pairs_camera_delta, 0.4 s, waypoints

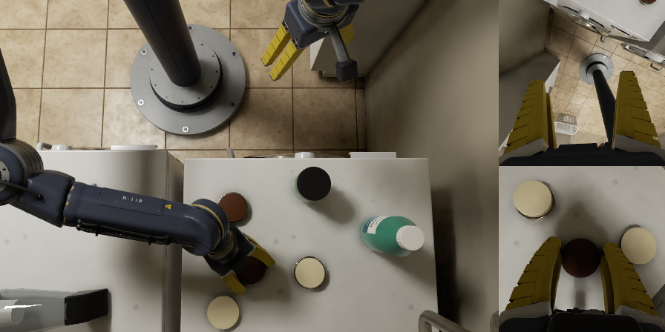R 8 245 890, 41 55 72, -75 66 -8, 69. L 101 -201 679, 0 13 99, -88 47 -6, 110. Camera 934, 0 -13 -99

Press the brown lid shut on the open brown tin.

R: position x=+0 y=+0 z=-1 grip=-7 | L: position x=+0 y=+0 z=+0 grip=+1
